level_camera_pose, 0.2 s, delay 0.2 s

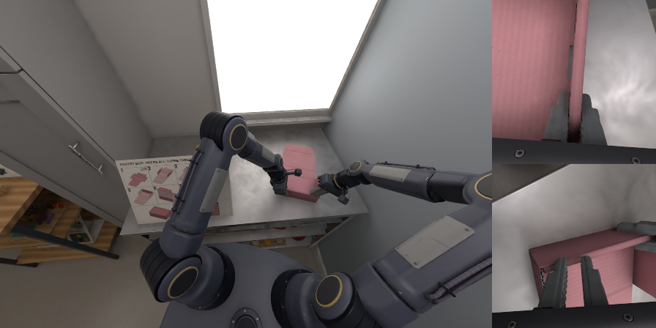R 310 663 358, -43 89 12, -86 -45 23, 14. L 196 714 386, 41 91 -11, -26 0 -97, 9. Base. Head 12 52. Camera 740, 0 78 62, 100 0 0
R577666339457589512414455523014 L549678347541591489474500403009 B500500500 E500500

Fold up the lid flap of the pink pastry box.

R579659341457590510412456517056 L549679347541591489474500403000
